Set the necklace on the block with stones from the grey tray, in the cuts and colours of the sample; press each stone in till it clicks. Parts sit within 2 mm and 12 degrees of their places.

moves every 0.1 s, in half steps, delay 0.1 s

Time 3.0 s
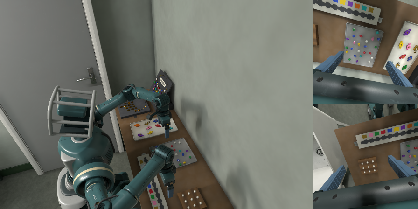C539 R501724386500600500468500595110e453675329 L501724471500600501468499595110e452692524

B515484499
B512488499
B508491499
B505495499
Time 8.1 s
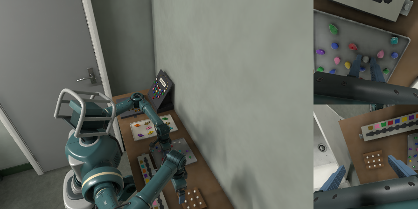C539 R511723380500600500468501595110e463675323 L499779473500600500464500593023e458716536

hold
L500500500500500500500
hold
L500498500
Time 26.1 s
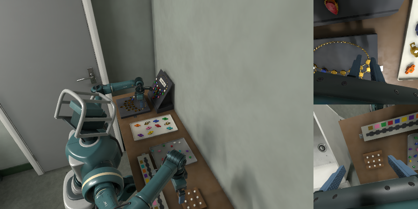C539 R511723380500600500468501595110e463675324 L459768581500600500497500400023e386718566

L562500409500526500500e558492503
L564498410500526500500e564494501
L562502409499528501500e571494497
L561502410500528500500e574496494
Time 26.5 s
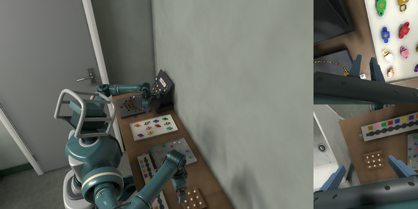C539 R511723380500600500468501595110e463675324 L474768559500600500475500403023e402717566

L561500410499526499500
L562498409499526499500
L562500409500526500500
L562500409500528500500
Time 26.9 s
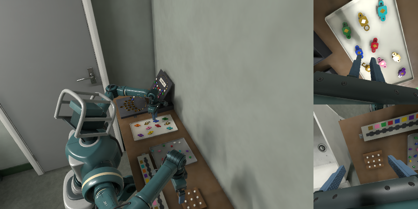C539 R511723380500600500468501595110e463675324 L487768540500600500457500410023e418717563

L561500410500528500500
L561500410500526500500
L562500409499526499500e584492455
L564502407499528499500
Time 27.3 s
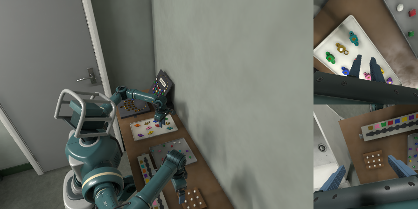C539 R511723380500600500468501595110e463675324 L498768524499600500442500418023e432717558

L562504412500528500500
L560508411500526500500
L554512420499522499500
L542514439499518499500
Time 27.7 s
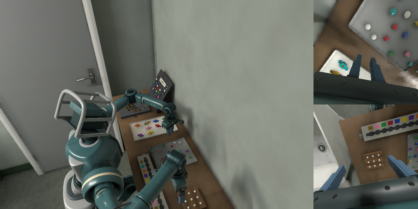C539 R511723380500600500468501595110e463675324 L513769502499600500426499433023e452716542

L527512464500512497500
L512506483
hold
L500500500500500500500
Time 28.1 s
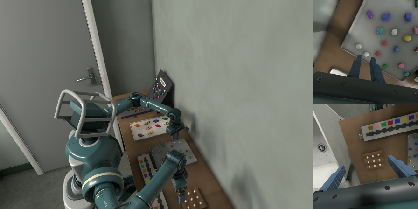C539 R511723380500600500468501595110e463675324 L517771495500600500421500439023e455717538

hold
hold
L497514500500498500500
L497528500500496500500
L497536500
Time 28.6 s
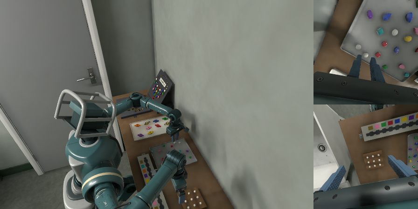C539 R511723380500600500468500595110e463675324 L517774495500600500422500438023e455718539

L500532500
L500522500
L500514500
hold
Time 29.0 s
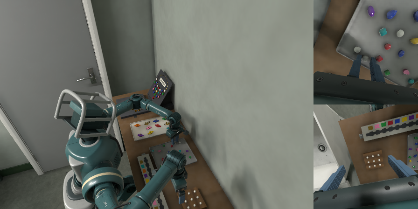C539 R511723380500600500468500595110e463675324 L517778495500600500422500437023e455721539

L500504500
L500500500
L500500500
L500498500500500500477
L500500500
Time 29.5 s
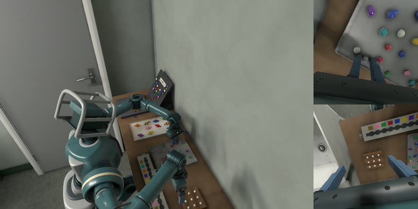C539 R511723380500600500468500595110e463675324 L517779495500600500422500437023e455721539

hold
hold
L500498500
L500486500
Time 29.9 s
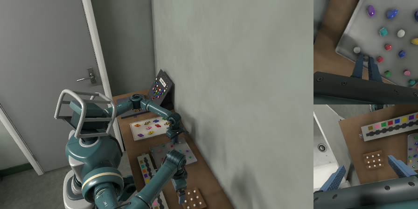C539 R511723380500600500468500595110e463675324 L517779495500600500422500437014e455721539

L499470501500498500500
L491460511500496500500
L481458526500492500500
L463464551500484500500
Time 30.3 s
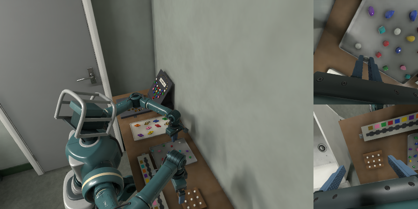C539 R511724380500600500468500595110e463675324 L516773497500600500423500436014e455719539

L448474570499478501500
L436484587499474501500
L432492591500472500500
L432498591501470501500
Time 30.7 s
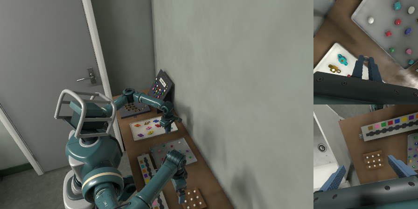C539 R511723380500600500468500595110e463675324 L505768512500600500435500424014e443716551

L432498591501470501500
L432500591499472501500e409494541
L432500591499472501500
L430500592500470500500
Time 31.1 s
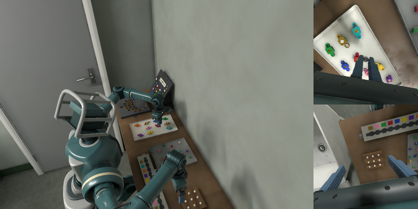C539 R511723380500600500468500595110e463675324 L488768534500600499455499411014e419716563

L430500592501470501500
L432500594501472501500
L433502593500472500500
L432502591500472500500
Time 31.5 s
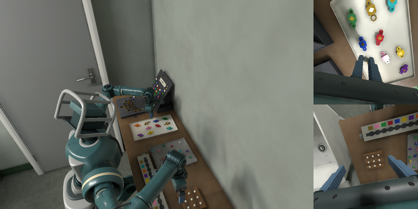C539 R511723380500600500468500595110e463675324 L474768553500600500474500403014e400717566

L430500592500470500500
L430500592501470501500
L432500591501472501500
L433500593500472500500
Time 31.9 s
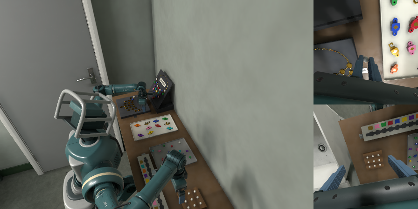C539 R511723380500600500468500595110e463675324 L460768572500600500495500400014e385718566

L433500593500472500500
L432500591500472500500
L432502591501470501500
L435502588500472500500
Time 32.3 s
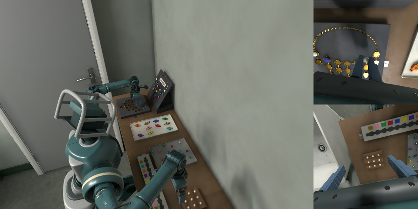C539 R511723380500600500468500595110e463675324 L445768592500600499517499401014e376718564

L441502580500476500500
L456500561500482500500
L472500537503488500500
L488500517503494500500
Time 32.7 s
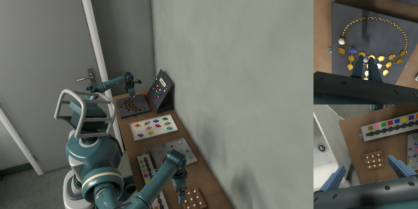C539 R511723380500600500468500595110e463675324 L436768604500600499529499404014e374718563

hold
hold
hold
L500512500
L500524500
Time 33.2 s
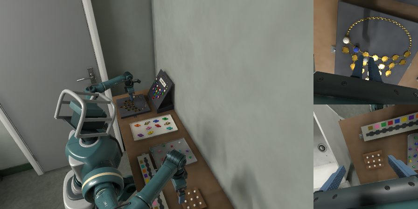C539 R511723380500600500468500595110e463675324 L435768605500600500531500405014e373718563

L500528500
L500522500
L500516500
L500512500
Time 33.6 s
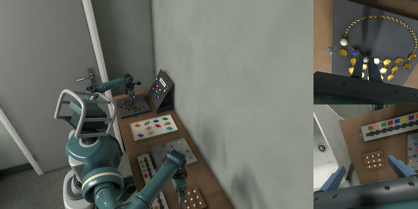C539 R511723380500600500468500595110e463675324 L435773605500600500531500405014e373718563

L500510500
L500512500
hold
L500512500499500501500
hold
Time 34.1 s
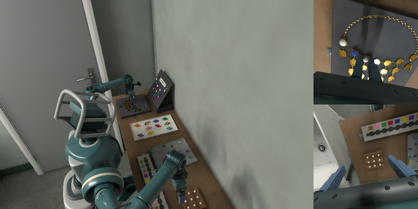C539 R511724380500600500468500595110e463675324 L435774605500600500531500405014e373718563

hold
L500506500
L500500500
L500498500
hold
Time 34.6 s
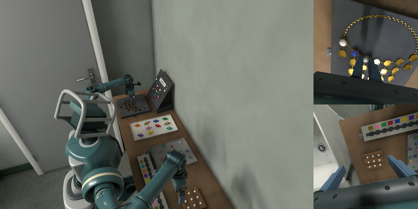C539 R511724380500600500468500595110e463675324 L435774605500600500531500405014e373718563

hold
L500502500
L500504500500500500515
L500504500500500500505
hold
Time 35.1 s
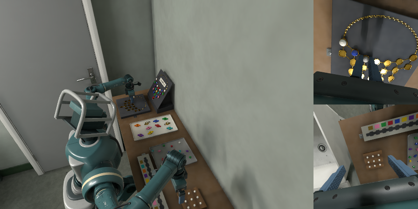C539 R511723380500600500468500595110e463675324 L435774605500600500531500405021e373718563

hold
L500498500
L500484500
L501470499
L507470488
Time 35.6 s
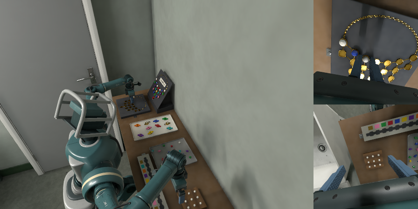C539 R511723380500600500468501595110e463675324 L435772605500600500531500405019e373718563

L518480472500502500504
L534488449
L548492425500502500500
L558494410
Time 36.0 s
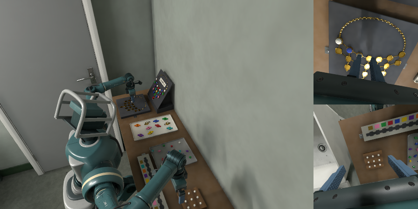C539 R511723380500600500468501595110e463675324 L440768598500600500530500405023e374718563

L560496406499504501500
L561498404
L563500403500504500500
Re500498500 L564500402e548494510
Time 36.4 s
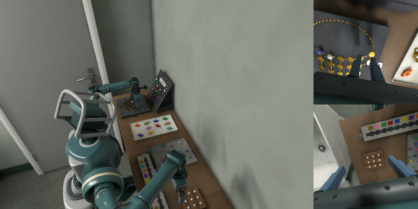C539 R511723380500600500468501595110e463675324 L451768581500600500528500404023e378718564

L563500403499504499500
L564498405
L561502404499504501500
L563500403
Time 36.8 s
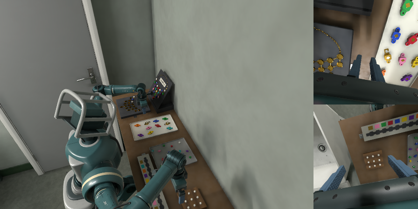C539 R511723380500600500468501595110e463675324 L464768560500600500526500403023e389718566

L563500403
L563500403499504499500e587492490
L561500404e590488485
L563500403500504500500
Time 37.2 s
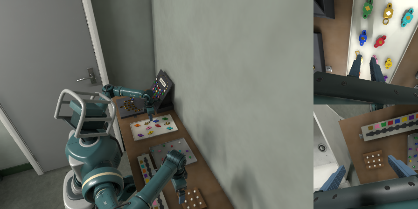C539 R511723380500600500468501595110e463675324 L477768540500600500524500403023e407717566

L563500403
L563498403499504499500
L561500404
L563500406500504500500
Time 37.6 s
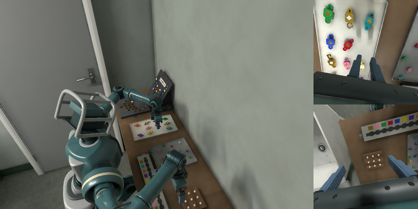C539 R511723380500600500468501595110e463675324 L490768520500600500521500402023e427716560

L563500406
L563502403499504499500
L561506404
L558510407500502500500
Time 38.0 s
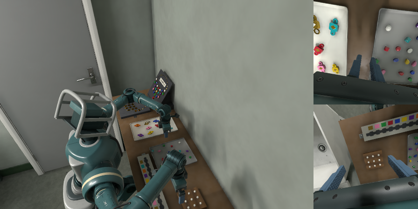C539 R511723380500600500468501595110e463675324 L505768497500600500519500402023e450716544

L554514414500502500500
L539514439
L525512463499502499500
L513506485
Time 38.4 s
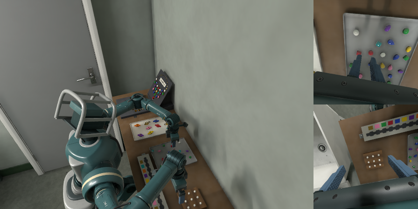C539 R511724380500600500468501595110e463675324 L514770482499600500518500402023e459717534

L506502495
hold
hold
L497514500501506499500
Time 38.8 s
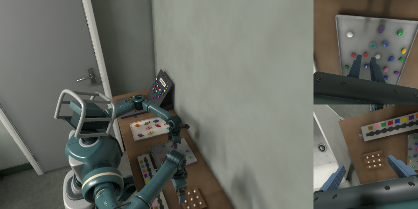C539 R511723380500600500468501595110e463675324 L516771480500600500517500401023e461718531

L497530500501512499500
L497536500500510500500
L499532501
L499524501
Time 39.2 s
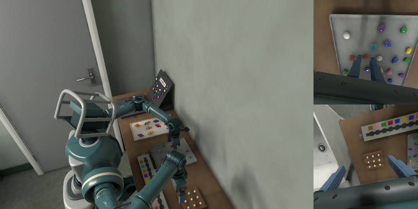C539 R511723380500600500468500595110e463675324 L515777480500600500511500401023e461720532

L500514500
L500506500
hold
L500500500
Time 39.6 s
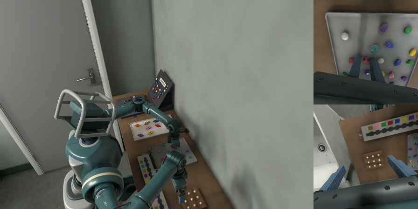C539 R511723380500600500468500595110e463675324 L515779480500600500511500401023e460722532

hold
hold
hold
L500498500500500500477
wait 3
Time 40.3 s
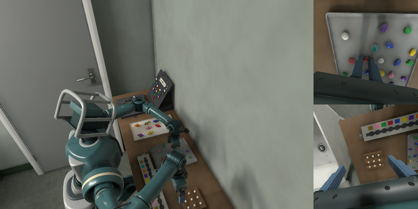C539 R511723380500600500468500595110e463675324 L515779480500600500511500401015e460721532

L500498500
L500486500e500488500
L499472501e498478504
L491462511
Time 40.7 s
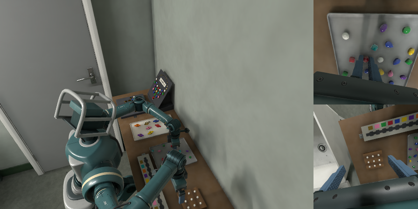C539 R511723380500600500468501595110e463675324 L515776480500600500511500401014e460719532

L482460525
L469462548500498500500
L454472571500496500500
L443484583499496501500
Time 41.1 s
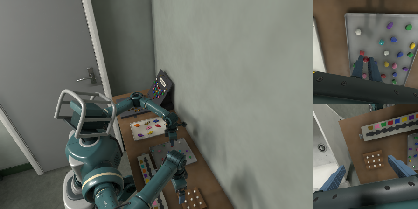C539 R511723380500600500468500595110e463675324 L509769490501600500513500401014e453716541

L440492589500496503500
L438496591501496501500
L439498590500496500500
L440500591500494500500
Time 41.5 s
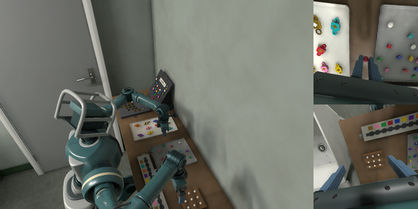C539 R511723380500600500468500595110e463675324 L498767506500600500515500401014e441716552

L440502591
L438502591501496501500
L439500590501496501500
L440500591500494500500
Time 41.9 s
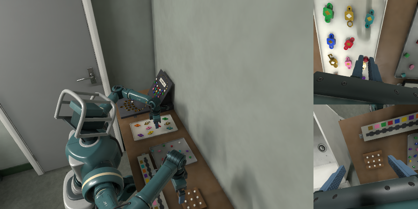C539 R511723380500600500468500595110e463675324 L484768528500600500519500402014e417717563

L439500590e407496518
L439500590500496500500
L439500590501496501500
L440500591501494501500
